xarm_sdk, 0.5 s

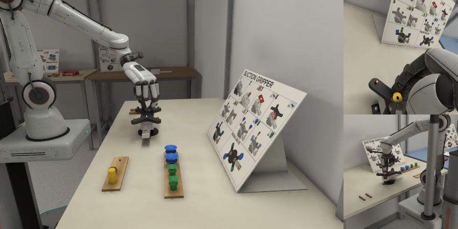R 483 43 959, 0 0 -100, 74 -67 0, 18, tips 22 46 177, 34 86 178, 9 86 179, -14 57 93, -30 55 84. Base. Camera 559 -977 1253, 3 95 -31, 100 -4 -2
arm.set_servo_cartesian([483.1, 42.7, 958.5, -179.9, 0.0, 48.1])
arm.set_gripper_position(115)
arm.move_thumb(21.6, 46.1, 177.3)
arm.move_index(34.0, 85.6, 178.3)
arm.move_middle(9.3, 86.3, 178.8)
arm.move_ring(-13.9, 57.1, 93.3)
arm.move_little(-30.0, 55.1, 84.4)
base.move(0.0, 0.0, 0.0)

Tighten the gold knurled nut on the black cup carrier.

arm.set_servo_cartesian([485.0, 42.8, 958.6, -180.1, 0.2, -9.0])
arm.set_gripper_position(9)
arm.move_thumb(22.7, 64.4, 171.3)
arm.move_index(32.8, 77.8, 175.7)
arm.move_middle(8.6, 77.4, 174.5)
arm.move_ring(-13.8, 57.8, 85.2)
arm.move_little(-28.9, 56.6, 77.4)
